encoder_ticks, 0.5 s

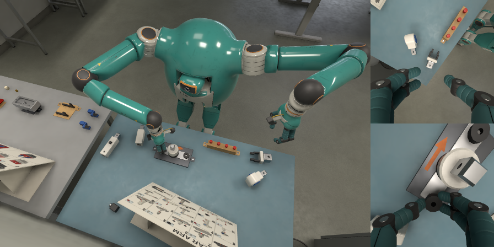R joints 101 52 -95 119 81 -68 53, 392 -96 59, 3 2 -100, 80 60 3, 19, tips 0 -18 144, 12 17 145, -12 18 146. L joints 116 115 -80 129 -65 95 -110, 313 372 301, -1 -1 -100, -87 -49 1, 38, tips 0 28 145, 12 -27 147, -12 -27 146. Torso joints 445. Base. Camera 760 155 967, -50 -16 -85, -28 96 -1
3197,2644,966,3398,2967,1279,2647,19,0,-18,144,12,17,145,-12,18,146,3368,3357,1139,3518,1311,3133,795,38,0,28,145,12,-27,147,-12,-27,146,445,0,0,2048

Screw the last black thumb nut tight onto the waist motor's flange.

3186,2641,955,3414,2923,1283,2672,4,0,9,130,12,-4,137,-12,-5,136,3368,3357,1139,3518,1311,3133,795,38,0,29,145,12,-27,147,-12,-27,147,445,0,0,2048
